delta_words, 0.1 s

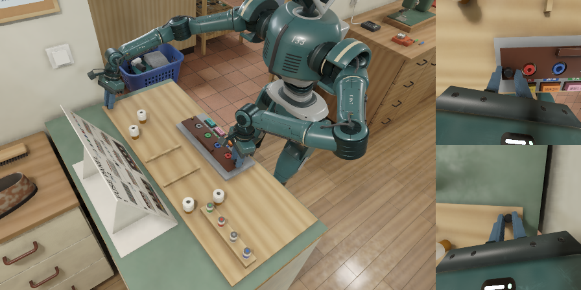R -425 844 1017, -22 93 -28, -78 0 62, 17. L 109 813 700, -7 100 -3, -37 0 93, 28. Base. Camera 873, 4 73 69, 100 -5 0

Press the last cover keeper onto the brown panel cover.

R up 11 close 17 L up 9 near 1 B500500500
